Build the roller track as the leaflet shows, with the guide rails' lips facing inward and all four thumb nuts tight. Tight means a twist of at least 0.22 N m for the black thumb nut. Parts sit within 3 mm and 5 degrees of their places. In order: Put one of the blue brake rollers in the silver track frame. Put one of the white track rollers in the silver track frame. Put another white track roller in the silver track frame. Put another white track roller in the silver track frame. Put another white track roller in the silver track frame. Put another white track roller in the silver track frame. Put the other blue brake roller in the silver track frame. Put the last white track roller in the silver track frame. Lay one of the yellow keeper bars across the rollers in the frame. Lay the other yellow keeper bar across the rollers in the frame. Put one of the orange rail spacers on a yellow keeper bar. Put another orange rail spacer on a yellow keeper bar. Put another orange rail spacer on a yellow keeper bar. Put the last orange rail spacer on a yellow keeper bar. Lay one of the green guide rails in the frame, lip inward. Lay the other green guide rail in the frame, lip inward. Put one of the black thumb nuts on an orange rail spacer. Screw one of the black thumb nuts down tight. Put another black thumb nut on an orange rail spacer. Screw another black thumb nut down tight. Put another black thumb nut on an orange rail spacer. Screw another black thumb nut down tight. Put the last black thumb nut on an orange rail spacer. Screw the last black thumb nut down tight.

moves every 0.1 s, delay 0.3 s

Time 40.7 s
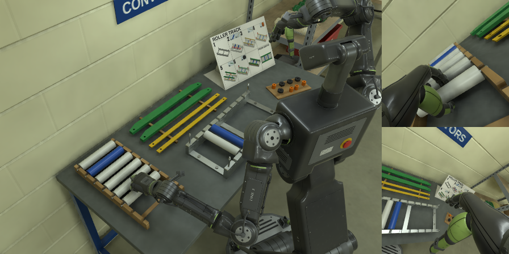C543 R587653524500600500456500590096t515488623i521606624m504606625r487607622l472604602e656630545 L455776452472593523573536441037t515479624i524427625m506427625r490460566l479461559e551747391

Lt501493499i500503499m500503499r500500499
Lt501485497i499507499m500506498r500500497l500500498
Lt502480495i499509498m500509497
Li499509498r500500497l501500497
Lt501480495i499511498m499510497r500500497
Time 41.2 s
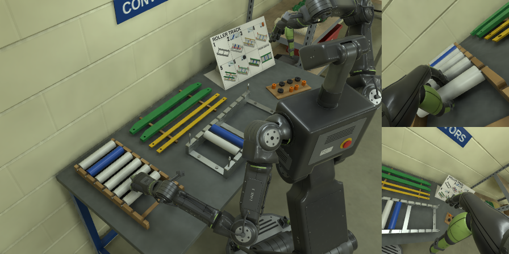C543 R587653524500600500456500590096t515488623i521606624m504606625r487607622l472604602e656630545 L455776452472593523573536441033t515477624i524429625m506429625r490460565l479461559e551747391

Lt501481495l500500498
Lr500500497l500500498
Ll500500498
L501491500r500499497l500499498
L502479500
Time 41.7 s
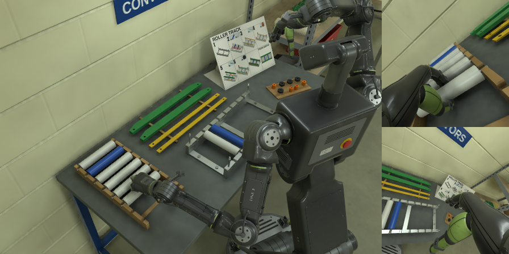C543 R587653524500600500456500590096t515488623i521606624m504606625r487607622l472604602e656630545 L455776452472593523573536441032t515477624i524430626m506430625r491460560l479460554e551747391

L502462500
L501446500t502480495r499499499l500499498
L503439503
L509437507
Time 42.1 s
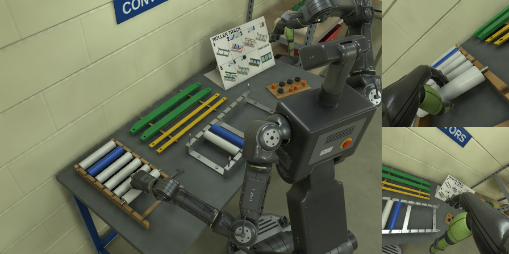C543 R587653524500600500456500590096t515488623i521606624m504606625r487607622l472604602e656630545 L455764451472593523573536442032t515477624i524430626m506430625r491459558l479459553e550745390

L521446513500507499500r500499499e482487494
L535459522500521500500
L545473527500531500500
L551486529500534500500
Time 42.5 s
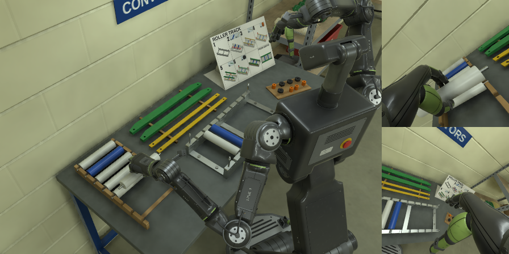C543 R587653524500600500456500590096t515488623i521606624m504606625r487607622l472604602e656630545 L459742454473593524571536439032t515477624i524430626m506430625r490458557l478459551e542739386

L554493531500535500500
L555497533500534500500
L554498534501533500500
L554499535501533499500
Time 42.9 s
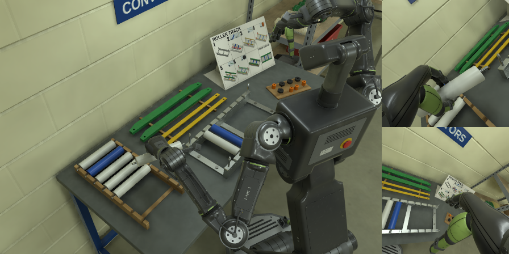C543 R587653524500600500456500590096t515488623i521606624m504606625r487607622l472604602e656630545 L483735469489594534528535411032t515477624i524430626m506430625r490458556l478459551e539734383

L554500535501534499500
L553501535500534499500
L553506535501535500500
L551515533501538500500
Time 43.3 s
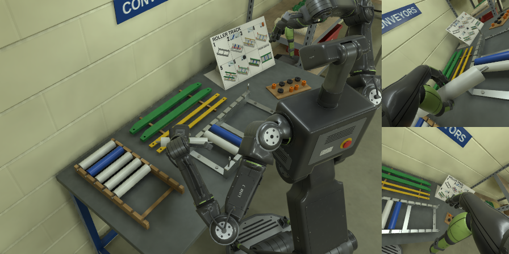C543 R587653524500600500456500590096t515488623i521606624m504606625r487607622l472604602e656630545 L506735484506594535483535408032t515477624i524430626m506430625r490458556l478459551e530732386

L543527528501532499500
L532541521501517499500
L522546513
L512542505e512513500
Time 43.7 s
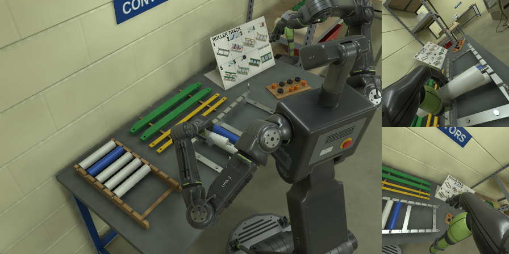C543 R587653524500600500456500590096t515488623i521606624m504606625r487607622l472604602e656630545 L525742496521594528445535424032t515477624i524430626m506430625r490458556l478459551e513727396

L505529501
L502513500
hold
hold
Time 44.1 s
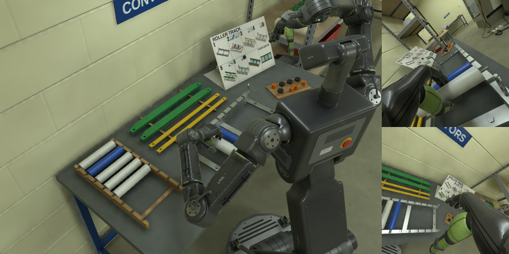C543 R587653524500600500456500590096t515488623i521606624m504606625r487607622l472604602e656630545 L530760500523593528442536427032t515477624i524430626m506430625r490458556l478459551e515732398

hold
L501508501
L502516501500501500500
L502517501
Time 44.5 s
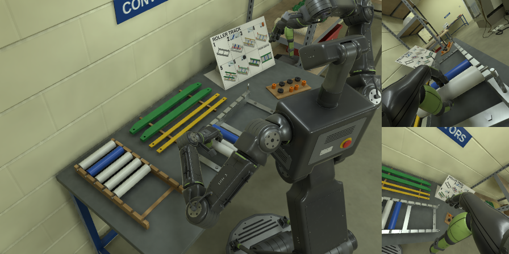C543 R587653524500600500456500590096t515488623i521606624m504606625r487607622l472604602e656630545 L530761500523593528442536427032t515477624i524430626m506430625r490458556l478459551e516732398

L501513500
L501510500
L502509500
L501505500
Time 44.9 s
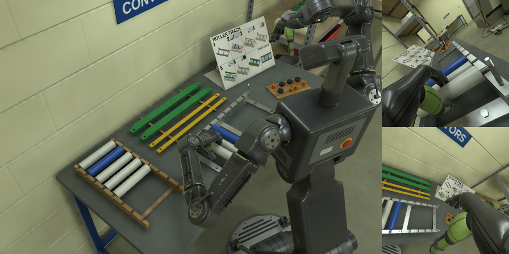C543 R587653524500600500456500590096t515488623i521606624m504606625r487607622l472604602e656630545 L530768500523593528442536427032t515477624i524430626m506430625r490458556l478459551e518735398

hold
hold
L501500500t501490498i499505499m500504499
Lt501500500i500501500m500501500
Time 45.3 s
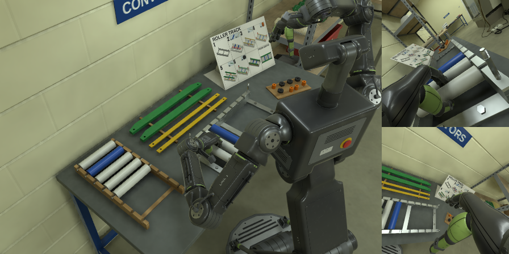C543 R587653524500600500456500590096t515488623i521606624m504606625r487607622l472604602e656630545 L530770500523593528442536427034t515478624i524429626m506429625r490458556l478459551e519736399

Lt500502500i500498500m500498500
Lt500504500i500496500m500496500
Lt500504500i500496500m500496500
Lt500503500i500496500r500500501l500500501
Lr500500503l500501503
Lr500501503
L501491499r500502507l501502505
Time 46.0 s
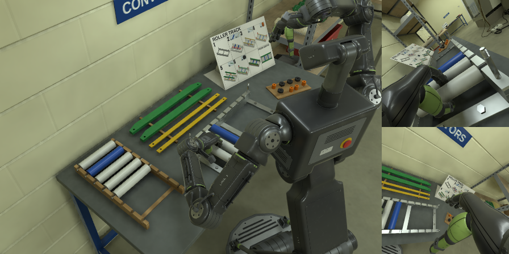C543 R587653524500600500456500590096t515488623i521606624m504606625r487607622l472604602e656630545 L530770500523593528442536427042t515482624i524425626m506425625r490458557l478459552e519736399

L499479498r500501505l500500503
L496465496l500500503
L492453494r500500502l500500502
L479455489500497500500m500499500r500500502
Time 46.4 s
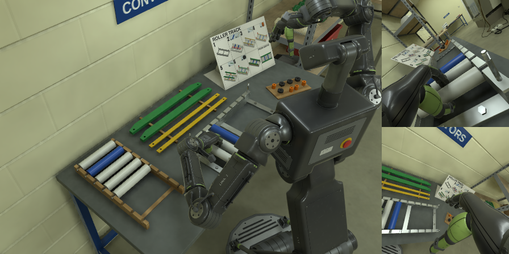C543 R587653524500600500456500590096t515488623i521606624m504606625r487607622l472604602e656630545 L530765500523593528442536427043t515482624i524424626m506425625r490459563l478460556e517734398

L462469481500493500500l500500501
L449483475499490500500r500500501l500500501
L444493473499489500500
L442498473500489500500
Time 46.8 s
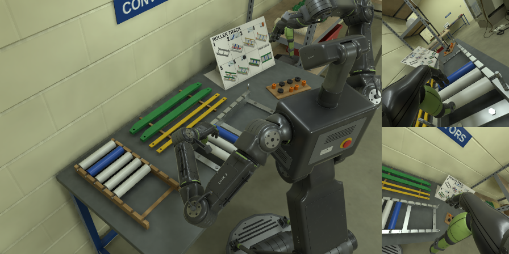C543 R587653524500600500456500590096t515488623i521606624m504606625r487607622l472604602e656630545 L520750495521593529445536425043t515482624i524424626m506424625r490459565l478460558e515728395

L442500473500490500500
L443500473499490500500l501501501e497495498
L442500473499490501500e493492499
L443500472500490501500e491491502
